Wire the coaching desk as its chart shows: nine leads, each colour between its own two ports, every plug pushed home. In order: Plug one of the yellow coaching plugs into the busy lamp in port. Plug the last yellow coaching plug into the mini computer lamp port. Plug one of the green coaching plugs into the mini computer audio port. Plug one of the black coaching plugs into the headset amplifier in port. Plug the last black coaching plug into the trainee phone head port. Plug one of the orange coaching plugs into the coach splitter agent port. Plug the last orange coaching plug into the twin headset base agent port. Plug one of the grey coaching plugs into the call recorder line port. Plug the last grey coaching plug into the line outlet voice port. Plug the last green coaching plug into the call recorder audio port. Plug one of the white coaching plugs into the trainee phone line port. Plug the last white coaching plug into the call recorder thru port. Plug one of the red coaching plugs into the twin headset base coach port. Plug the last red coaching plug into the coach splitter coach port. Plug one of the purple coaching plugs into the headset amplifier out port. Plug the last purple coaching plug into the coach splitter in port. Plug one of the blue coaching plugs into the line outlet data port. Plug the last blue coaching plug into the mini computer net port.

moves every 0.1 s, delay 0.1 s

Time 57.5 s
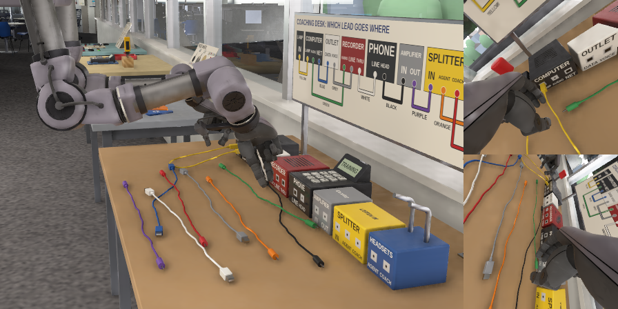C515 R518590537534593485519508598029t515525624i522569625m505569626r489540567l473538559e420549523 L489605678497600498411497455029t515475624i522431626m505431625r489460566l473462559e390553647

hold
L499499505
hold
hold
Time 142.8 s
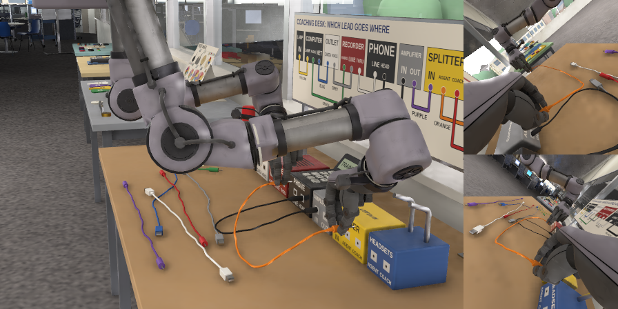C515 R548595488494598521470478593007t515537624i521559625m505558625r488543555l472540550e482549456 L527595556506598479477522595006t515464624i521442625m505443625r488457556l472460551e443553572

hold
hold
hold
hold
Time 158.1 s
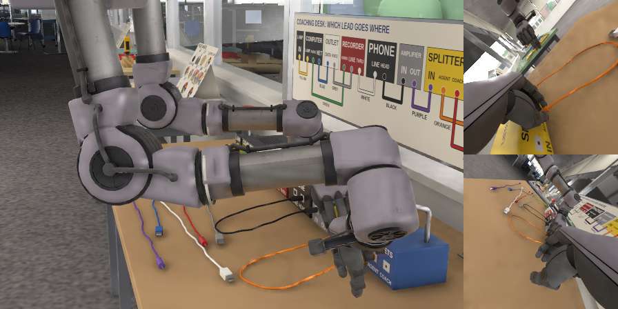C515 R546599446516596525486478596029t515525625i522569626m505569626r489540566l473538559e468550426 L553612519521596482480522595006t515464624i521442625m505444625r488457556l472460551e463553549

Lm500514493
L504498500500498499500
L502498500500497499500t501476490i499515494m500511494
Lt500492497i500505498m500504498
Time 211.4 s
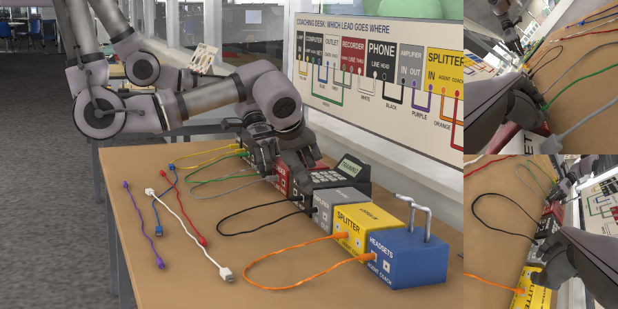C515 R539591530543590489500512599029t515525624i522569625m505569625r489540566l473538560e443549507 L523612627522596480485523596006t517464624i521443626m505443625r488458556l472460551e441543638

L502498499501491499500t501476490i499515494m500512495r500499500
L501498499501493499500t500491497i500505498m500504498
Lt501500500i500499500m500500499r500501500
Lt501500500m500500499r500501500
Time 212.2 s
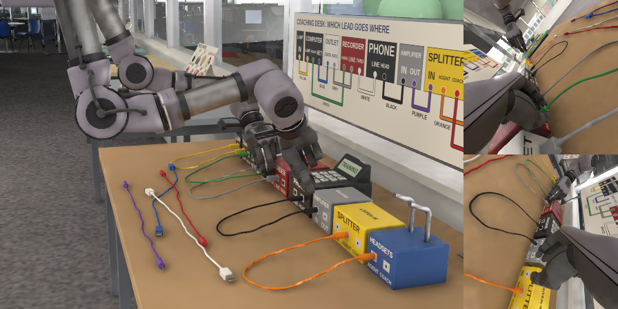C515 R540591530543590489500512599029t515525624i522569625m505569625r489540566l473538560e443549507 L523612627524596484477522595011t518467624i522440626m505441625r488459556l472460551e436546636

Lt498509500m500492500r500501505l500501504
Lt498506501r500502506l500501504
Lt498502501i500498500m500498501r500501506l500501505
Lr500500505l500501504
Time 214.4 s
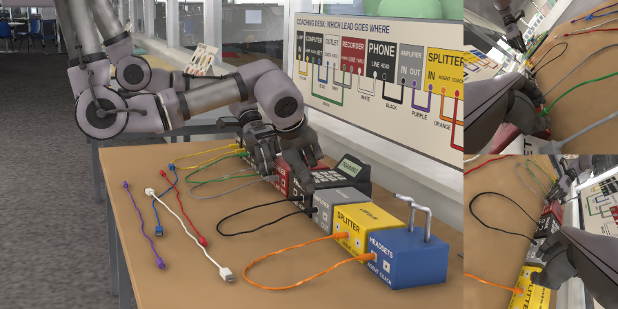C515 R540591530543590489500512599029t515525624i522569625m505569625r489540566l473538560e443550507 L521610626524596484478522595028t515475625i522432625m505432626r489460567l473462560e434547635

L479480497
L479482498
L484486499
L489490500
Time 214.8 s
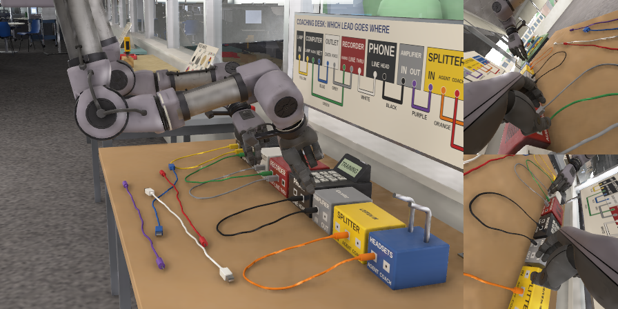C515 R540591530543590489500512599029t515525624i522569625m505569625r489540566l473538560e443549507 L513602625524596484477522595029t515475624i522431625m505431626r489460566l473462560e424550633

L494495500
L497498500
hold
hold
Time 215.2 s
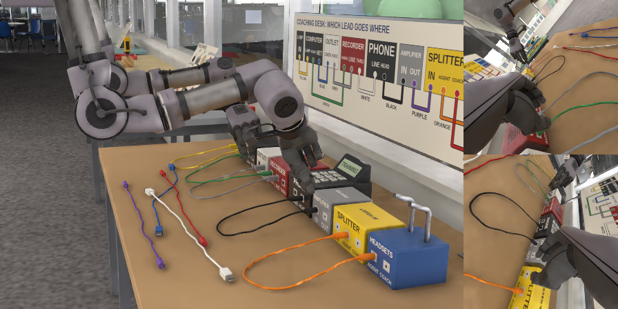C515 R540591530543590489500512599029t515525624i522569625m505569625r489540566l473538560e443549507 L510600624524596484477522595029t515475624i522431625m505431626r489460566l473462560e420551633

hold
hold
hold
L500499500
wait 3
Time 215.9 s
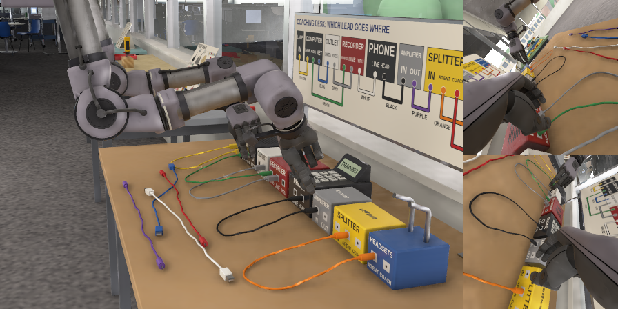C515 R540591530543590489500512599029t515525624i522569625m505569625r489540566l473538560e443549507 L510599625524596484478522595029t515475624i522431625m505431626r489460566l473462560e420551633

B498499501
B493495502
B485490504
B477485507
B469480509
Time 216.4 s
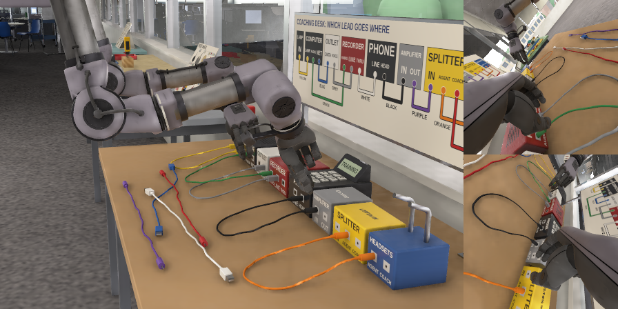C515 R538590529543590489500512599029t515525624i522569625m505569625r489540566l473538560e441549505 L507599623524596484477522595029t515475624i522431625m505431626r489460566l473462560e417551630

B463476511
L500500499 B456472513
B452468514
B447465516
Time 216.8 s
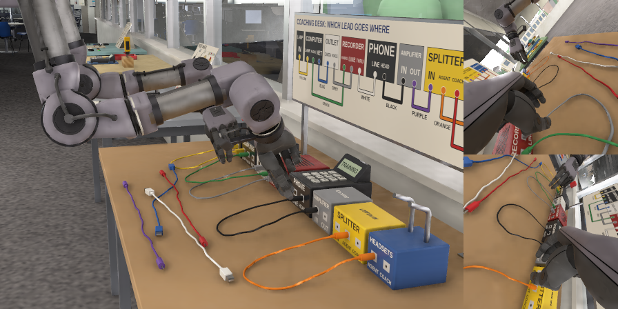C515 R526590520543590491496512599029t515525624i522569625m505569625r489540566l473538560e430549494 L493599613525596484474522594029t515475624i522431625m505431626r489460566l473462560e402551618

B444463517
B443462517
B442461517
B443462517
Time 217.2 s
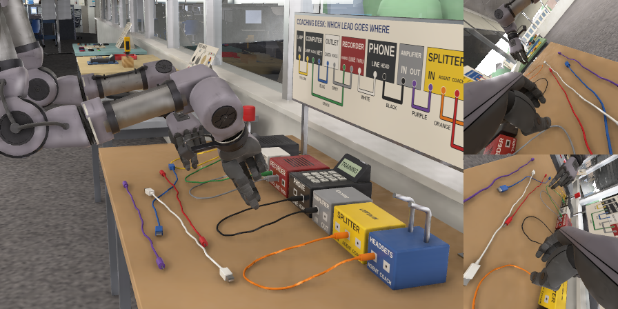C515 R509591506544590493491512599029t515525624i522569625m505569625r489540566l473538560e414549475 L470599597526596486469522593029t515475624i522431625m505431626r489460566l473462560e380551598

B444463517
B445463517
B449467515
B453469514
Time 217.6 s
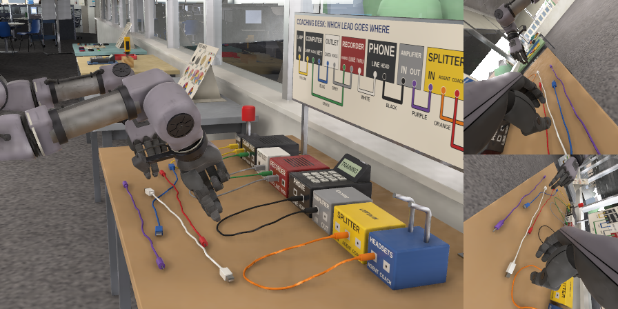C515 R491591491544590495486512598029t515525624i522569625m505569625r489540566l473538560e398549455 L448599580526596487465522591029t515475624i522431625m505431626r489460566l473462560e358551576

B458473512
B465477510
B471481508
B479486507
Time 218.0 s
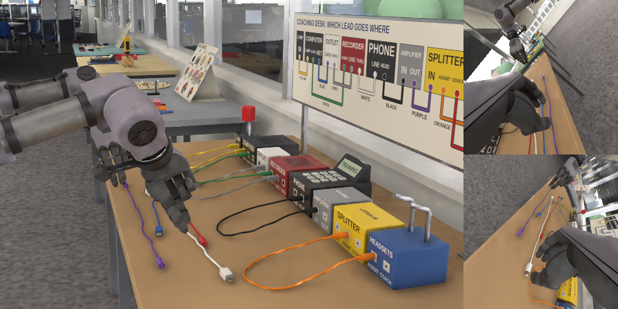C515 R478591477544590497482512598029t515525624i522569625m505569625r489540566l473538560e386549436 L431599565527596488461522589029t515475624i522431625m505431626r489460566l473462560e340551556

B487492504
hold
hold
hold
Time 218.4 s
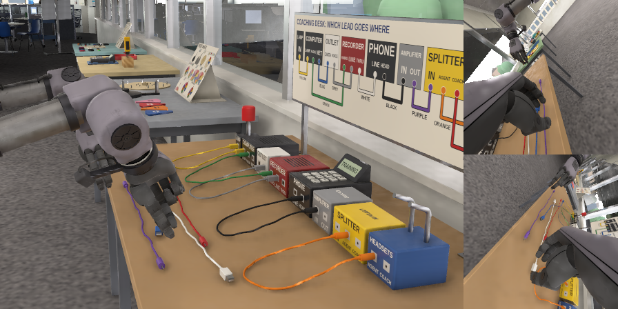C515 R474591474544590497482512598029t515525624i522569625m505569625r489540566l473538560e384549433 L427599561527596488460522589029t515475624i522431625m505431626r489460566l473462560e337551552

hold
hold
hold
hold
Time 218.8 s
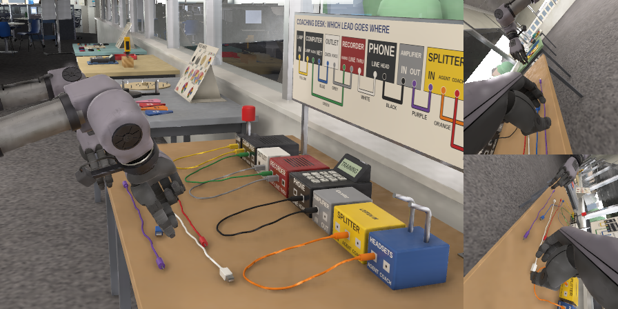C515 R475591475544590497482512598029t515525624i522569625m505569625r489540566l473538560e384549434 L428599561527596488460522589029t515475624i522431625m505431626r489460566l473462560e338551553

R501500501500502500500 L501500501500499501500
R502501501500504501500 L502500503501497503500
R503502503500506502500 L503500506501494505500
R505502504500509503500 L505501508501491506500
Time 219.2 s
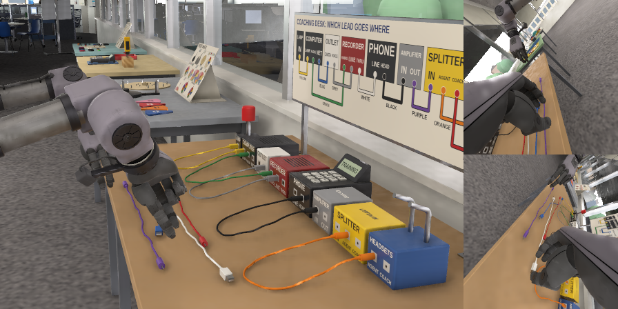C515 R475591475543590496485512598029t515525624i522569625m505569625r489540566l473538560e384550434 L428599562524596490457520588029t515475624i522431625m505431626r489460566l473462560e338551553

R507502505500512504500 L506501511502488508500
R508503505500514504500 L507501513503486509500
R509504506500516504500 L508501514503485509500
R509504506500516504500 L508501514503484509500
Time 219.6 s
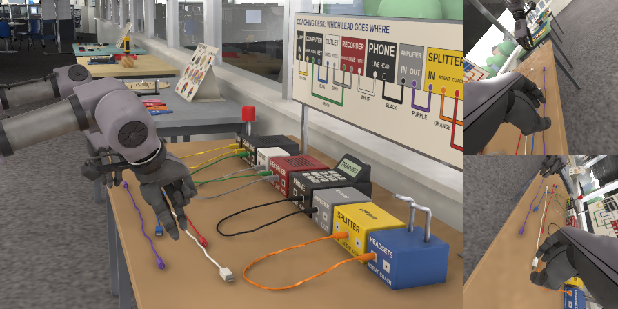C515 R478592477536593488503511599029t515525624i522569625m505569625r489540566l473538560e385550440 L430600568514599496439512579029t515475624i522431625m505431626r489460566l473462560e341550552

R509503506500515503500 L508501515503484508500
R509504505500515503500 L508501515503483508500
R509504506500516503500 L507501515503483507500
R510504506500516502500 L508502515503483506500
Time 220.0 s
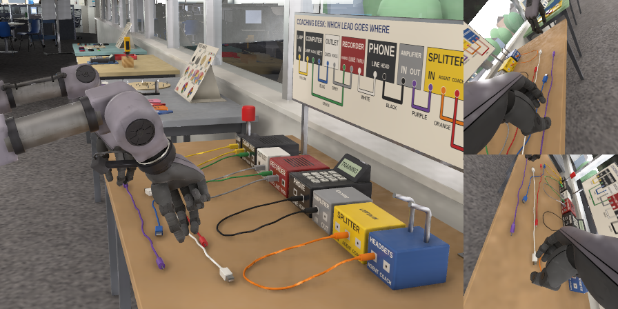C515 R482594479526595480528512595029t515525624i522569625m505569625r489540566l473538560e388549448 L433600575500600502419499559029t515475624i522431625m505431626r489460566l473462560e346549551

R509505506501515502500 L508502515503483506500
R509505506501515502500 L508501516503482505500
R510504506501515502500 L508502516503482504500
R510504506501515501500 L507502516504483504500
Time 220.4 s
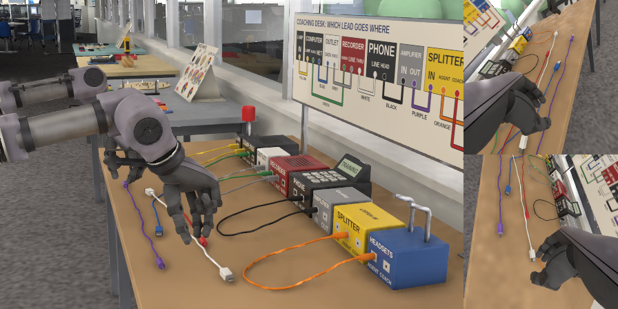C515 R486596481519595477546512588029t515525624i522569625m505569625r489540566l473538560e389548452 L436601581492600504408491539029t515475624i522431625m505431626r489460566l473462560e349548551

R510505506501515501500 L508501516504482503500
R510505506501514501500 L508502517504482502500
R510505506502514500500 L508502517505482501500
R510505506502514499500 L508501518505482500500
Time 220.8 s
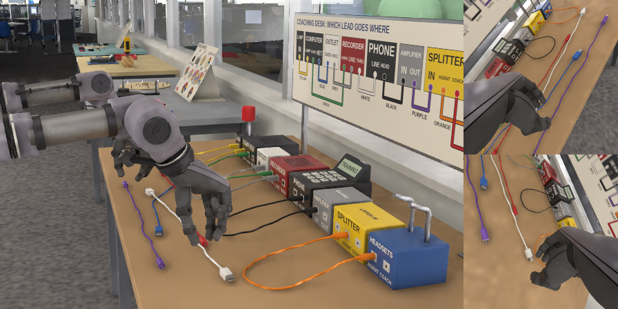C515 R490598484512596476564512576029t515525624i522569625m505569625r489540566l473538560e392546458 L439602589486599507402486512029t515475624i522431625m505431626r489460566l473462560e353546551

R510505506502514499500 L508502518505482499500
R511505506503514499500 L508502520505483498500
R512505506503515498500 L509502520505483497500
R512506506503514498500 L509502521506483496500
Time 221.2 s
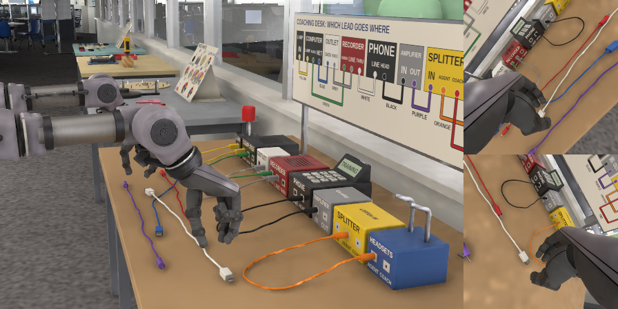C515 R494601486507597478579508560029t515525624i522569625m505569625r489540566l473538560e395544462 L443603597486599509402487485029t515475624i522431625m505431626r489460566l473462560e356545551

R511506507504513498500 L508503521506484495500
R511506507504512498500 L508502520505486495500
R509505505504510498500 L507502517504490495500
R506504504503507498500 L505502512503493496500
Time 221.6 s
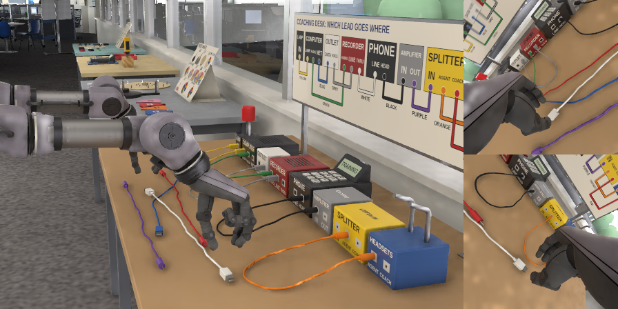C515 R499603489506598482589503545029t515525624i522569625m505569625r489540566l473538560e398542465 L447604606490599514407495463029t515475624i522431625m505431626r489460566l473462560e359544553

R503503502502504499500 L502501507502495497500
R503501501501502499500 L501500505501497498500
R502500500 L501501503
hold
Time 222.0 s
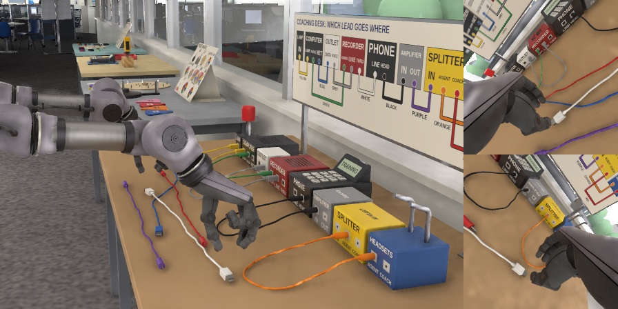C515 R501604490507599484592500539029t515525624i522569625m505569625r489540566l473538560e400541466 L448604609493599515410500457029t515475624i522431625m505431626r489460566l473462560e359543554

hold
hold
hold
R499503502500501500500t500503500i500496500m500496500 L500504499500499500500t500497500i500503500m500503500
R497508504i500498499m500498499 L499508498500497500500t500494499m500503499r500500499
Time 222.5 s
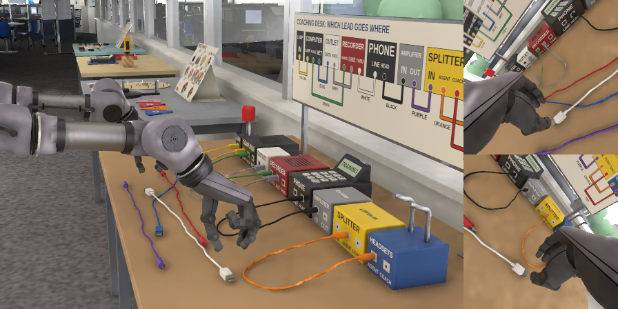C515 R501604490507598484592500539029t515525624i522569625m505569625r489540566l473538560e400541466 L448604609493599515410500457029t515475624i522431625m505431626r489460566l473462560e359543554

R495515506500501500500t501513497i499493498m500494498r500500498l500500498 L499515498500496500500t500498500i500501500m500502500
R494521507500502500500t500501500i500499500m500499500r500499500l500499500 L499520497500496500500t500498500i500501500m500502500
R495521506t500504499i500498500m500498500r500500499 L499520497500497500500t501492498i500505499m500505499r500500499l500500498
R497517504t500509497i500495499m500495498r500500498l500500498 L500517498501498500500t500500501i500501500m500501500r500500501l500501500
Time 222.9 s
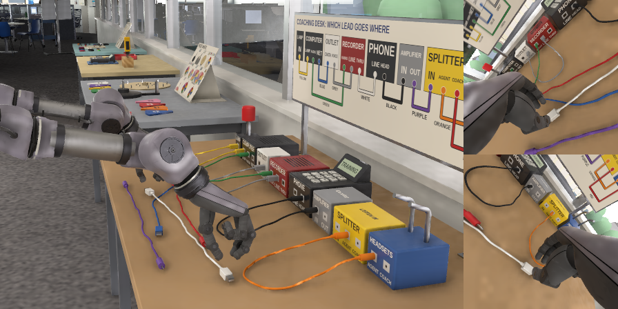C515 R499611493506598484593500537018t516532623i522565625m505565624r489540566l473537559e400540468 L447611608491599515412500452022t515471624i522434625m505434625r489460565l473462560e361543554

R499514502t500498500i500501500m500501500r500500501l500501500 L501515499t500502500r500500501l500500501
R500513501t500495502i500502501m500502501r500500501 L501514499l500500501
R500510500l500500502 L500510500
R499508500 L500507500
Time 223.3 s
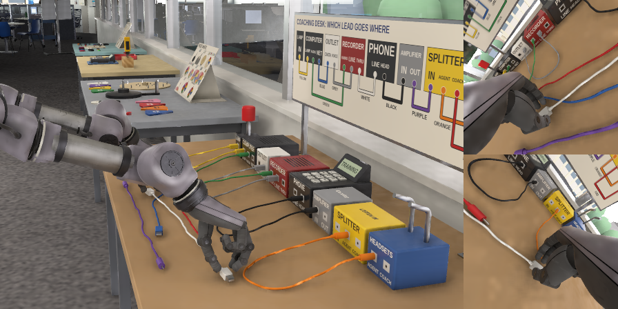C515 R498617494506598484593500537019t515531624i522565625m505565625r489540566l473538559e402539469 L448618608491598516413500451022t515471624i522434625m505435625r489460566l473463560e363541555

L500503500
hold
hold
Rt500503500i500499500m500499500 Lt500499500i500502500m500502500
Rt500506500i500496500m500495500 Lt500496500i500505500m500505500
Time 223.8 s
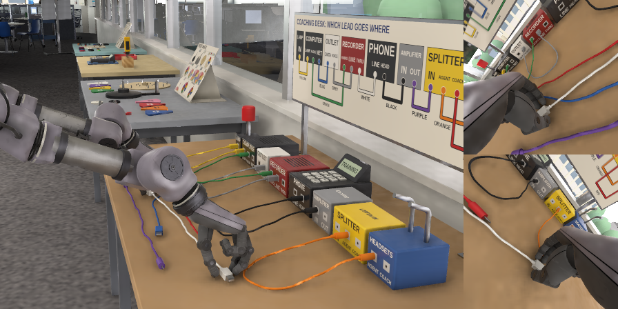C515 R498619494506599484593500537021t515528625i522565625m505565625r489540566l473538560e403538469 L448619608491598516413500451022t515472624i522434625m505435625r489460566l473463560e363541556

Rt500506500 Lm500505500
Rt500506500i500495500m500495500 Lt500496500i500505500m500505500
Rt500501500i500495500m500498500 Lt500496500i500505500m500505500
Rt500507498i500497499m500497499 Lt500501500i500505500m500501500
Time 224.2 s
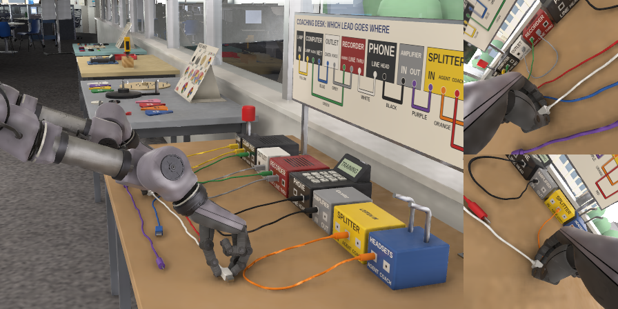C515 R498619494506599484593500537013t515533625i522562626m505561626r489540566l473538560e403538469 L448619608491598516413500451014t515469624i522439626m505440626r489460566l473463560e363541556

Rt502520493i499491497m500492496r500500498l500500498 Lt500495499i500503499m500503499
Rt503532486i499486494m500486493r500500497 Lt502482494i499508497m500508496r500500498l500500498
Rt504533484i499483493m500484492l500500497 Lt503469487i499513494m500514492r500500497
Rt504533484i499482493r500500497 Lt504467485i499515493m500516491l500500497
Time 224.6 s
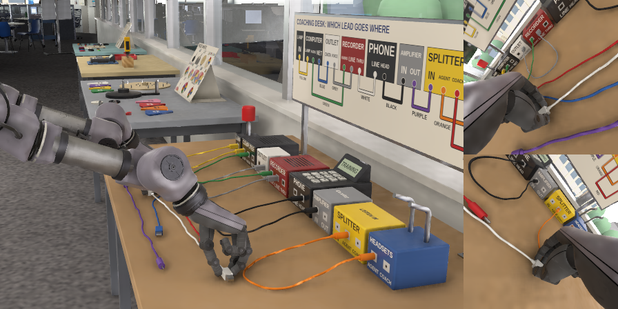C515 R498619494506599484593500537010t515536624i522561625m505561625r489540564l473538558e403538469 L448619608491598516413500451011t515468624i521441625m505442625r489460565l473463559e363541556

Rr500500497l500500498 Li499517493r500500497
Rm500483492l500500498 Lm500516492r500500497l500500498
Rt505532485r500500497l500500498 Ll500500498
Lr500500497l500500498
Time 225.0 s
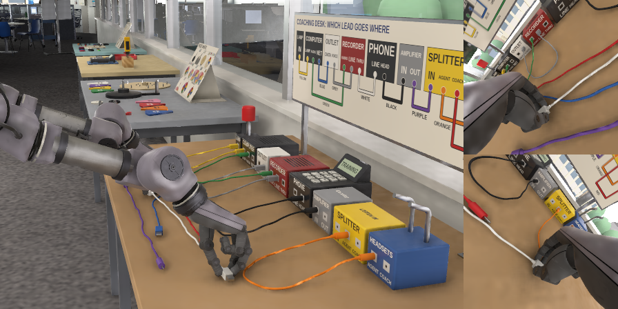C515 R498619494506599484593500537010t515536624i522561625m505561625r489540561l473538555e403538469 L448619608491598516413500451010t515466624i521441625m505442625r489460561l473463556e363541556

Rr500501497l500501498
R500500500 Lr500499497l500499498
R500496500 L500495499
R500490501r500501499l500501498 L500489499
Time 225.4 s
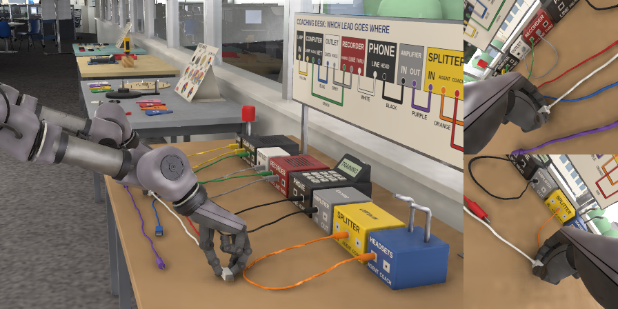C515 R498619494506599484593500537010t515536624i522561625m505560625r488541557l473539553e403538469 L448619608491598516413500451010t515466624i521441625m505442625r488460558l473462554e363541556

R499478503500499500500 L501479498499501500500r500499498l500499498
R497471503500497501500 L500471496499503501500
R493472502500492503500r500501499l500501499 L498471494498509502500
R489478500500487504500 L495477492497515503500r500498499l500499499
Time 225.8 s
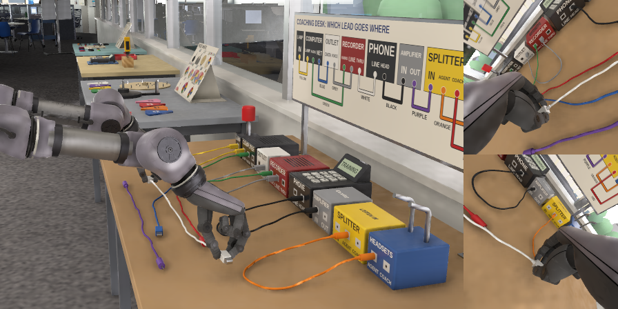C515 R497609495506599484592501540010t515536624i522561625m505560625r488542557l472539551e399541469 L448609606491599515411499454010t515466624i521441625m505442625r488458556l472461552e361543553

R488484499500484503500 L493484493497518502500
R487490498501483502500 L492490493498519501500
R487494497501482502500 L492494492498519500500
R487496498501482501500 L492497491499518500500
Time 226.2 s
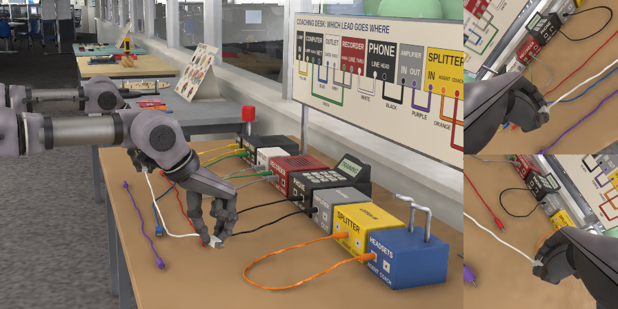C515 R491603494506599486579504561010t515536624i522561625m505560625r488543556l472540551e394544465 L445602603493599514402496480010t515466624i521441625m505442625r488457555l472460551e356545553

R488497499501482500500 L492498492499519499500
R487498498501482499500 L491499492500519498500
R486499498501482499500 L491499492500519498500
R486499498501483499500 L491499491500519499500
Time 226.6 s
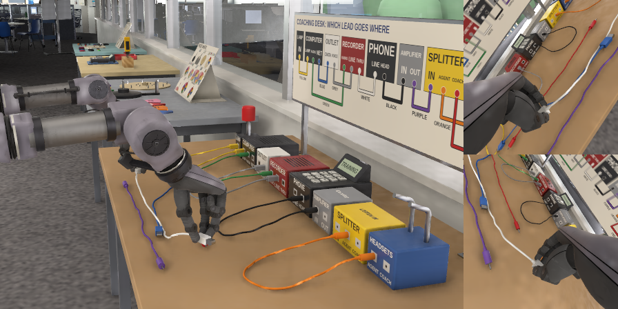C515 R485602494511599489558502582010t515536624i522561625m505560625r488543556l472540551e390547459 L441601599500599515401498511010t515466624i521441625m505442625r488457555l472460551e349548555

R487499499501483499500 L492499491500519499500
R487499500501482499500 L492499490501519499500
R486498501501482499500 L492498490501518499500
R486496502500482499500 L493497489500518500500
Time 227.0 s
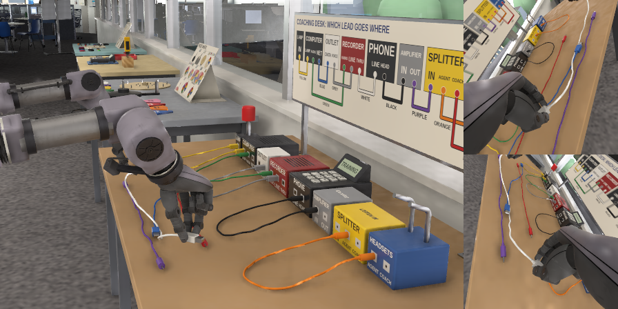C515 R480601494515599493538501593010t515536624i522561625m505560625r488543556l472540551e389548456 L438601595505599516406499535010t515466624i521441625m505442625r488457555l472460551e346548557

R485496503500482499500 L493497488500519500500
R486496504500483499500 L494496488500519500500
R485496504500483500500 L494496486500519500500
R484496505501482501500 L495495486499518500500
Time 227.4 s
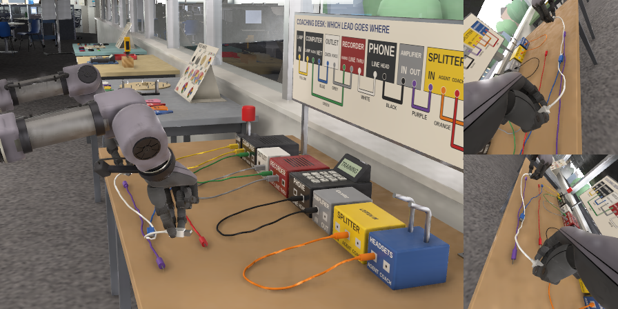C515 R474599495518598497512500599010t515536624i522561625m505560625r488543556l472540551e388548454 L436599589510598515420499559010t515466624i521441625m505442625r488457555l472460551e344549558

R484495506501482501500 L496495485499518500500
R484495506500483501500 L496495485499519501500
R484495508500483501500 L497495483499519501500
R485495509500483501500 L497495483499518501500
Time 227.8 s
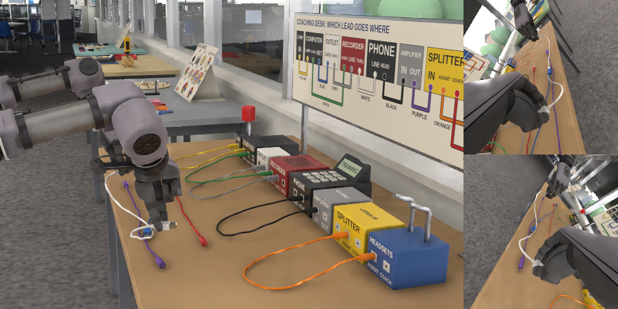C515 R467597498518598502486500599010t515536624i522561625m505560625r488543556l472540551e388548454 L434597583513599511439499579010t515466624i521441625m505442625r488457555l472460551e346548559

R485495508500484502500 L497495482499517501500
R486495508500486502500 L498496484499515501500
R489497506499489502500 L499497488499512501500
R492498504499493501500 L499498492499508501500
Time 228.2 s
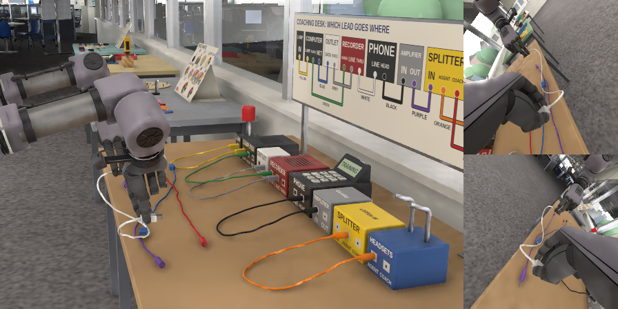C515 R461595501515599506464500593010t515536624i522561625m505560625r488543556l472540551e388548457 L433595575514599506460500592010t515466624i521441625m505442625r488457555l472460551e350547557

R495499503500495501500 L499499494500505501500
R496500502500497501500 L499500495500504501500
hold
hold
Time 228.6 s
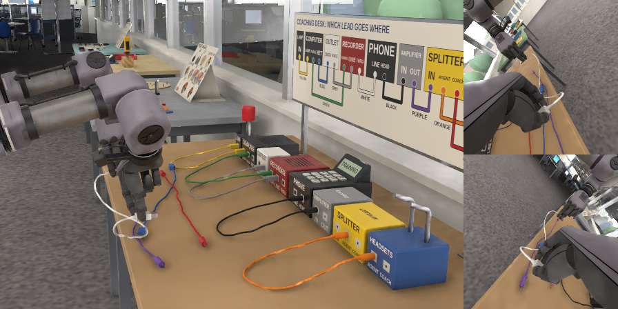C515 R458595503513599506458500591010t515536624i522561625m505560625r488543556l472540551e388547459 L433595573514599505467500595010t515466624i521441625m505442625r488457555l472460551e352547556

hold
hold
B501500500
B506501499
B516501497
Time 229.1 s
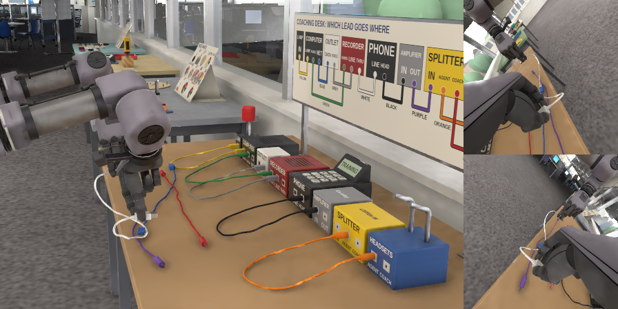C515 R458595503513599506458500591010t515536624i522561625m505560625r488543556l472540551e389547459 L433595573514599505467500595010t515466624i521441625m505442625r488457555l472460551e352546556

B527502495
Rt506532485 B538503494
B547504493
B556504491
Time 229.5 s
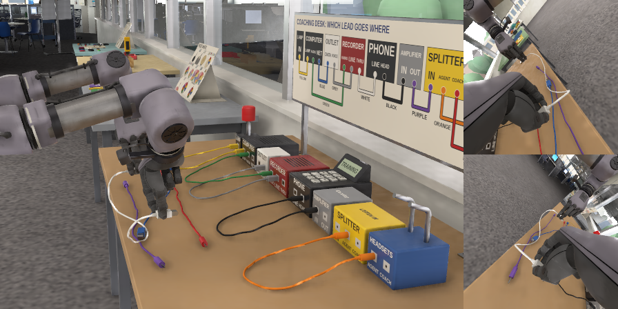C515 R470595506513599506459500591010t516536624i522561625m505560625r488543556l472540551e397547463 L445595577514599505469500595010t515466624i521441625m505442625r488457555l472460551e362547560

B561504489
B565505489
B565505489
B565505489
